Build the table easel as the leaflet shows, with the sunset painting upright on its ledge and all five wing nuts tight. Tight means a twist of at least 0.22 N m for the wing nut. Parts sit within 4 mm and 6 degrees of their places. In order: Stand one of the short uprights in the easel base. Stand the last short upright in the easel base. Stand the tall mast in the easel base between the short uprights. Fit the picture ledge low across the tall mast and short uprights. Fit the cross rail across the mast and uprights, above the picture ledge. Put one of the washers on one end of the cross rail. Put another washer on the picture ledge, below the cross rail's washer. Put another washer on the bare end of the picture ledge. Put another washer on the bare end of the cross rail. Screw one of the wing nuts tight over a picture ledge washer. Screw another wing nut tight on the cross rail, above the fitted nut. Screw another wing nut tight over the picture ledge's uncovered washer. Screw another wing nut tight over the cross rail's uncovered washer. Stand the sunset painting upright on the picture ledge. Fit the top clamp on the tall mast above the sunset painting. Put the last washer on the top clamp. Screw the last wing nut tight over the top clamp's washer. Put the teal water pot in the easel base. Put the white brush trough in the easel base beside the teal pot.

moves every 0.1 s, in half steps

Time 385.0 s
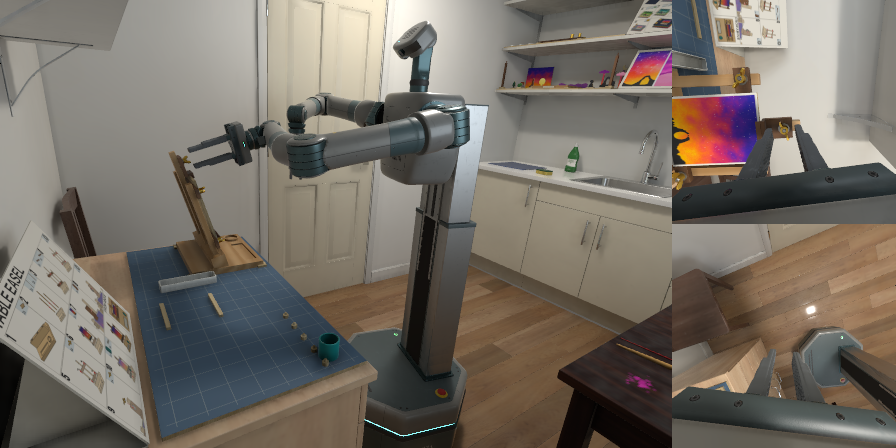C518 R462581652500600500600500504030e490501731 L393546537417529452486406468040e486535494

L502498499627456577500e524612537
L502498499627458577500
L502498499625458576500
L504498499626456574500e529600561
L504498501628456575500
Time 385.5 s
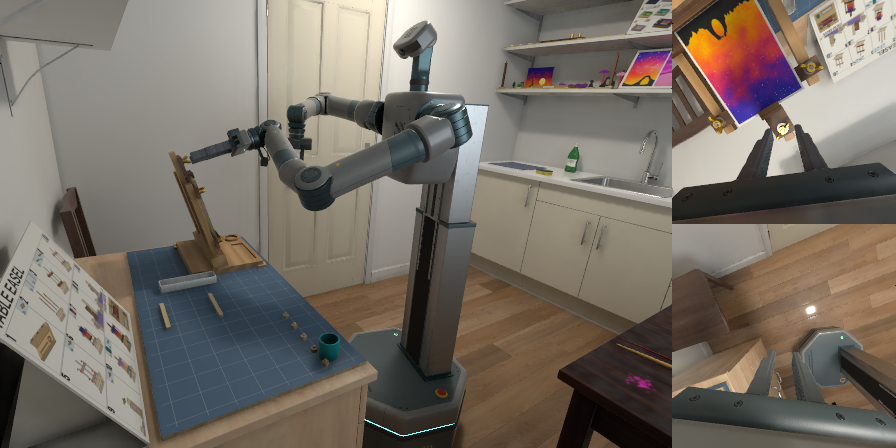C518 R462581652500600500600500504030e490501731 L393546537417529452542474413040e492558503

L504496501627456577500e530586578
L501500498627456577500
L494500494625456576500e534572586
L486504490625456576500e533564590
L479506485625456576500e531552591
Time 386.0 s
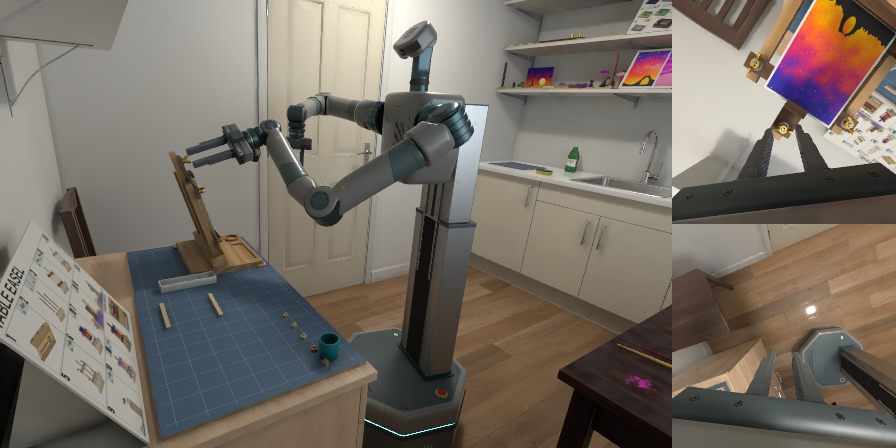C518 R462580652500600500600500504030e490501731 L392546537417529452552570452040e498574519

L479508485611462568500e527540584
L486504490576474546500
hold
L501496496
hold
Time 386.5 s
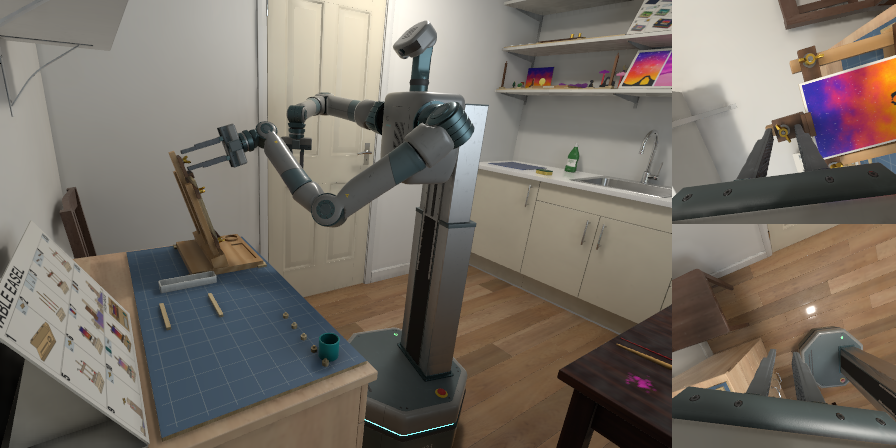C518 R462581652500600500600500504030e490501731 L389547535417528452531595503040e502580530

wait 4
L502496499
hold
hold
hold
L502498499500500500460
hold
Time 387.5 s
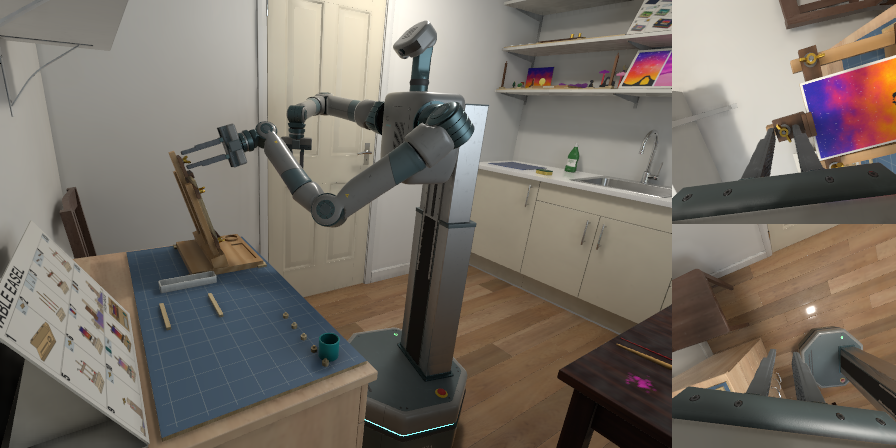C518 R462581652500600500600500504030e490501731 L389547535417528452531595503018e502579530

hold
hold
L502496499486506491500
L502496499449518470500e484480457
L502496499410530447500
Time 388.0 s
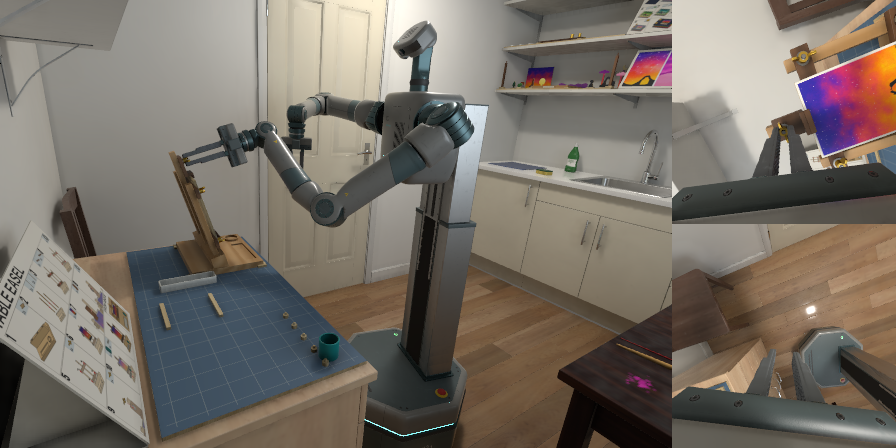C518 R462581652500600500600500504030e490501731 L389547535417528452539591487014e501579528

L503498497385538433500e468448408
L504498495374542428500
L504500495372544425500e466428406
L503500497372544425500
L501502496372544425500e468416421
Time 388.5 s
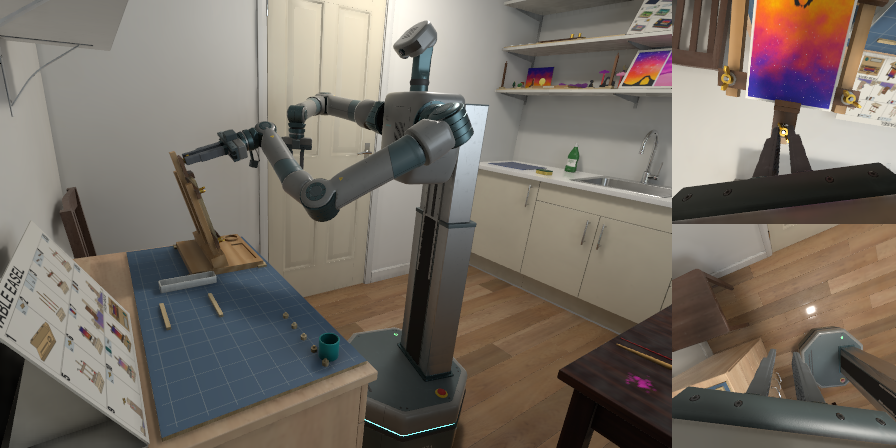C518 R462580652500600500600500504030e490501731 L389547535417528452554519418014e495566510

L501502498372544425500
L501502496370544425500e469404436
L503502497371544423500
L503502497370542425500e473392452
L503502497372542425500
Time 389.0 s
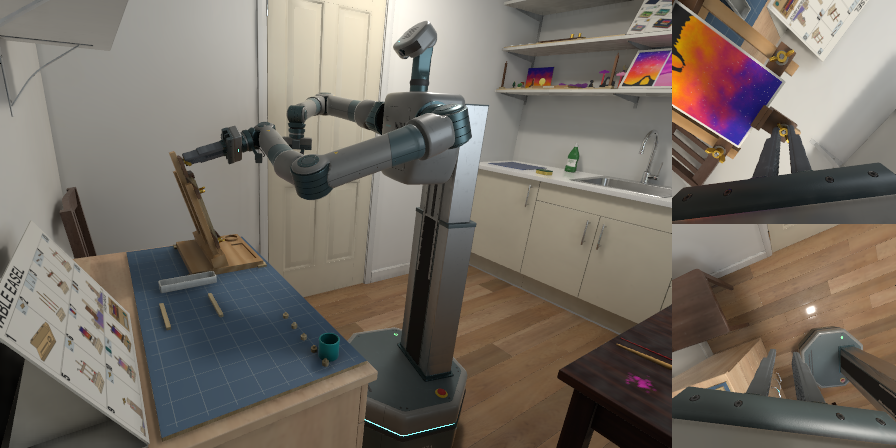C518 R462581652500600500600500504030e490501731 L389547535417528452512425436014e489547497

L503500497372542425500
L503500497372542425500
L503498497372544425500e483388486
L503496497370544425500
L503496497370544425500
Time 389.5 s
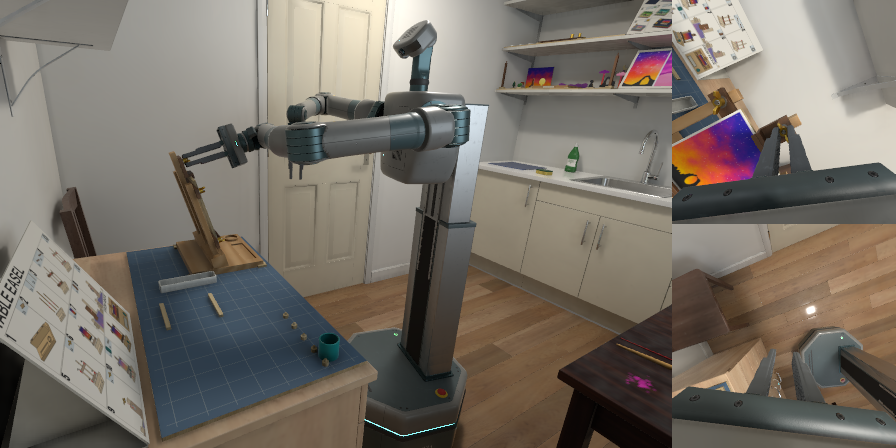C518 R462581652500600500600500504030e490501731 L389548535417529452457413523014e485525492

Re498502499 L502494499372544427500e487386515
L502492499372544427500
L501492498372544427500
L501490496372544427500
L501490498372544427500
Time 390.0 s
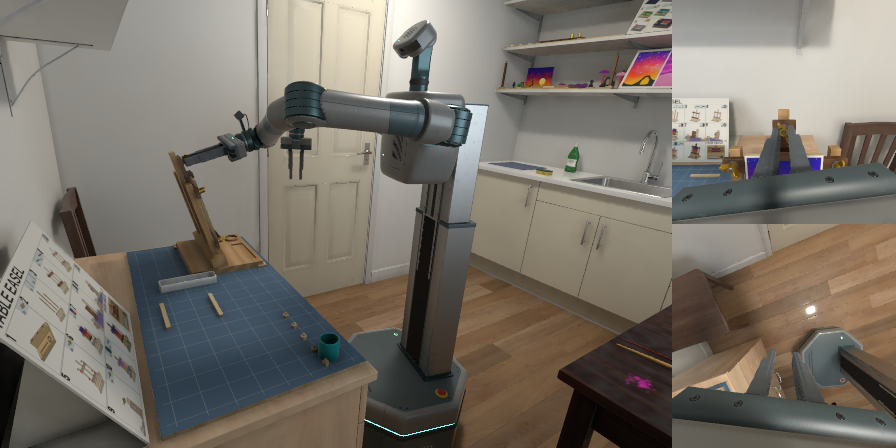C518 R462581652500600500600500504030e490501731 L389548535418529452448496586014e483502496

L503490497372544427500e500400554
L503490497371546429500e504398562
L503492497372546427500e507406567
L503492497370546426500
L503494497370544426500
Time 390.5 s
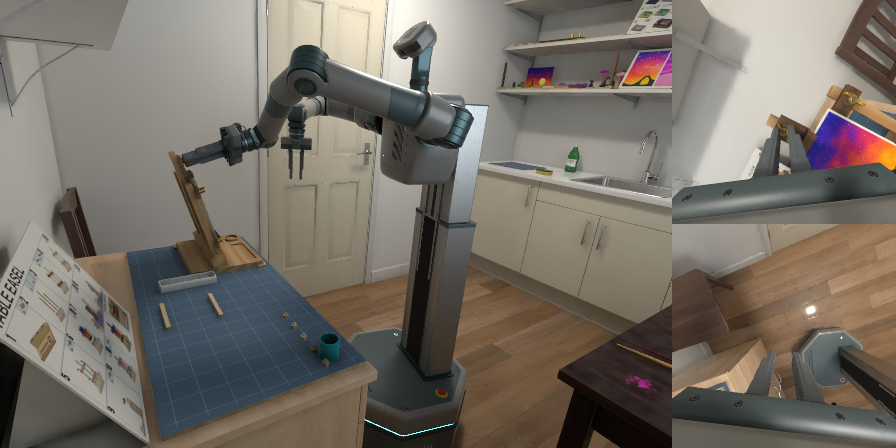C518 R462581652500600500600500504030e490501731 L388547535417529452497583555014e484482507

L503494497386538436500
L503496497423526458500
hold
hold
hold
